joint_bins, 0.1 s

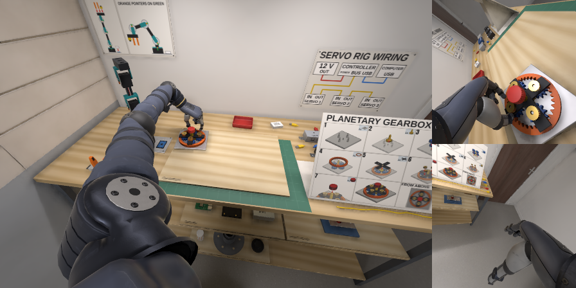R joints 38 122 -29 123 107 -52 18, 389 -434 268, 0 0 -100, 100 0 0, 96, tips 15 -12 123, 21 106 124, 4 106 125, -13 107 122, -28 104 102. L joints 54 70 -38 30 107 -84 -97, 464 693 53, 9 8 -99, -68 73 -1, 23, tips 15 -20 125, 15 -72 126, 7 -44 74, -10 -40 66, -21 -39 60. Torso joints 585. Base. Head 52 40. Camera 103 67 547, 47 60 -64, 79 -62 0

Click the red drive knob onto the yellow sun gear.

128 128 128 128 128 128 128 255 128 128 128 128 128 128 128 128 128 128 128 128 128 128 128 112 141 121 147 148 144 139 31 128 127 128 128 128 128 128 128 128 128 128 128 128 128 128 128 128 128 128 128 128
